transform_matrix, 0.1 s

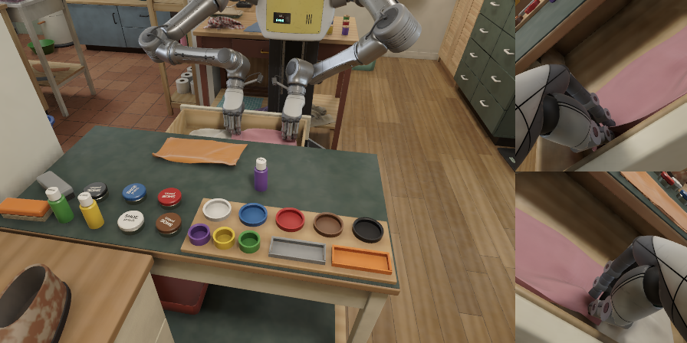R 475 -167 725, 0 0 -100, 100 -4 0, 1, tips 17 42 134, 25 59 135, 7 60 136, -11 53 131. L 475 20 717, 1 0 -100, -100 4 -1, 0, tips 17 -43 136, 26 -56 136, 6 -56 136, -11 -52 132. Base. Camera 1506 62 1376, -77 -11 -63, -15 99 0
right matrix: 0.037 0.999 0.000 0.475 0.999 -0.037 0.003 -0.167 0.003 0.000 -1.000 0.725; gripper: 0.001; thumb: 0.017 0.042 0.134; index: 0.025 0.059 0.135; middle: 0.007 0.060 0.136; ring: -0.011 0.053 0.131
left matrix: -0.040 -0.999 0.005 0.475 -0.999 0.040 0.001 0.020 -0.001 -0.005 -1.000 0.717; gripper: 0.000; thumb: 0.017 -0.043 0.136; index: 0.026 -0.056 0.136; middle: 0.006 -0.056 0.136; ring: -0.011 -0.052 0.132
base: 0.000 0.000 0.000

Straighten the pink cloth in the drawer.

right matrix: 0.037 0.999 -0.001 0.481 0.999 -0.037 0.003 -0.167 0.003 -0.001 -1.000 0.725; gripper: 0.000; thumb: 0.017 0.041 0.134; index: 0.025 0.061 0.135; middle: 0.007 0.061 0.135; ring: -0.011 0.061 0.131
left matrix: -0.040 -0.999 0.005 0.475 -0.999 0.040 0.001 0.020 -0.001 -0.005 -1.000 0.716; thumb: 0.019 -0.059 0.130; index: 0.023 -0.047 0.133; middle: 0.006 -0.052 0.134
